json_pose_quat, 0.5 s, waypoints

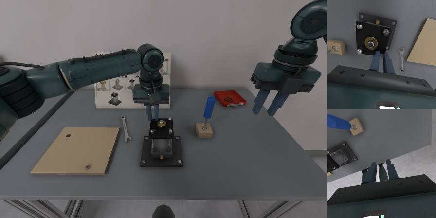R 420 -274 256, 0 0 -100, -17 -99 0, 28. L 500 36 161, 0 0 -100, 5 100 0, 12. Base. Head 0 38. Camera 116 0 497, 79 0 -62, 0 -100 0
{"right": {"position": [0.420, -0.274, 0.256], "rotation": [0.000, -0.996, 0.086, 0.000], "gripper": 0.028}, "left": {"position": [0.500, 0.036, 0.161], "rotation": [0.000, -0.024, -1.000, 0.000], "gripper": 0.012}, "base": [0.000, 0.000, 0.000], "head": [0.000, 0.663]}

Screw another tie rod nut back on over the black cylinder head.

{"right": {"position": [0.419, -0.274, 0.256]}, "left": {"position": [0.500, 0.035, 0.161], "rotation": [0.000, -0.595, -0.803, 0.000], "gripper": 0.000}, "head": [0.002, 0.661]}
